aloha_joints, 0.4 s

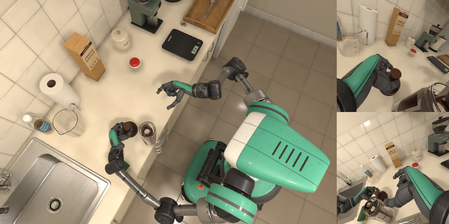R joints 85 43 -42 130 -131 89 -60, 498 -44 282, 43 75 -51, 87 -49 0, 47, tips 15 4 124, 15 89 125, 6 44 74, -10 40 66, -22 39 60. L joints 58 31 -18 86 81 -72 32, 620 115 122, -15 -82 -56, -98 18 0, 17, tips 15 -24 124, 16 -68 125, 6 -45 63, -10 -41 57, -22 -41 51. Torso joints 204. Camera 315 272 1156, 15 -29 -94, -88 -47 1
[1.005, 0.536, -0.320, 1.502, 1.410, -1.257, 0.564, 0.17, 0.015, -0.024, 0.124, 0.016, -0.068, 0.125, 0.006, -0.045, 0.063, -0.010, -0.041, 0.057, -0.022, -0.041, 0.051, 1.483, 0.748, -0.732, 2.277, -2.292, 1.545, -1.048, 0.49, 0.015, 0.004, 0.124, 0.015, 0.089, 0.125, 0.006, 0.044, 0.074, -0.010, 0.040, 0.066, -0.022, 0.039, 0.060, 0.204]

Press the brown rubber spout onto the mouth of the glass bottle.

[1.218, 0.551, -0.350, 1.565, 1.289, -1.367, 0.950, 0.02, 0.017, -0.040, 0.120, 0.018, -0.053, 0.121, 0.006, -0.045, 0.063, -0.010, -0.043, 0.056, -0.021, -0.041, 0.052, 1.483, 0.748, -0.732, 2.277, -2.292, 1.545, -1.047, 0.49, 0.015, 0.005, 0.124, 0.015, 0.089, 0.125, 0.006, 0.043, 0.073, -0.010, 0.040, 0.066, -0.021, 0.039, 0.059, 0.204]
